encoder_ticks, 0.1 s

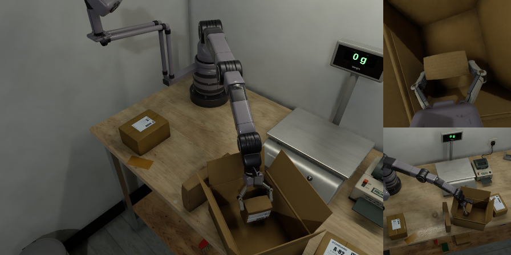R joints 37 85 26 6 44 167, 584 -419 94, 39 -19 -90, -46 -89 0, 82. Camera 823 -892 851, -55 51 -66, 70 72 -3
2468,3012,2345,2120,2549,3944,82

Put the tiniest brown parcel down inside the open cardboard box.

2468,3043,2307,2119,2555,3946,73
